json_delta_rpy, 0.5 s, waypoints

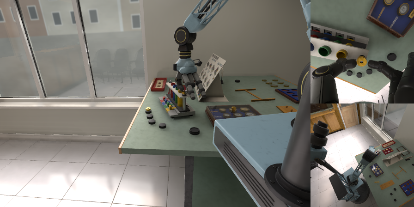R 625 193 146, 0 0 -100, -96 -27 0, 28, tips 0 -27 158, 30 124 157, 0 25 160, -30 125 157. Base. Camera -233 431 441, 92 -9 -38, -11 -99 -5

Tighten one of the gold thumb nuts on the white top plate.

{"arm": {"position": {"x": 0.2, "y": -0.1, "z": -0.7}, "rotation": {"roll": 0.1, "pitch": 0.5, "yaw": -7.8}, "grip": 0.13, "thumb": {"thumb_x": 0.0, "thumb_y": 2.9, "thumb_z": -1.1}, "index": {"index_x": 0.0, "index_y": -1.5, "index_z": 1.5}, "middle": {"middle_x": 0.0, "middle_y": -7.4, "middle_z": -1.7}, "ring": {"ring_x": 0.0, "ring_y": -1.5, "ring_z": 1.5}}}
